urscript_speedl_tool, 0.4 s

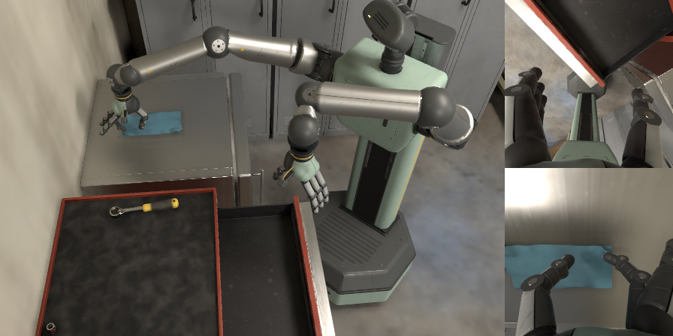R -442 1297 1267, 0 100 0, -98 0 -18, 43, tips 0 -31 145, 23 103 129, 0 29 147, -23 103 129. L 114 1096 829, 0 100 0, -76 0 65, 126, tips 0 76 145, 23 -74 147, 0 -74 147, -23 -74 147. Camera 1339, -1 77 64, 100 1 0

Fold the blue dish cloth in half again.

speedl(in_tool([-0.097, -0.141, -0.035, -0.09, 0.01, 0.00]), a=5) # right
rq_move(168) # right
set_thumb([0.000, 0.000, 0.000]) # right
set_index([0.000, 0.000, 0.000]) # right
set_middle([0.000, 0.000, 0.000]) # right
set_ring([0.000, 0.000, 0.000]) # right
speedl(in_tool([-0.004, 0.000, -0.001, 0.00, 0.00, 0.00]), a=5) # left
rq_move(0) # left
set_thumb([0.000, 0.000, 0.000]) # left
set_index([0.000, 0.000, 0.000]) # left
set_middle([0.000, 0.000, 0.000]) # left
set_ring([0.000, 0.000, 0.000]) # left
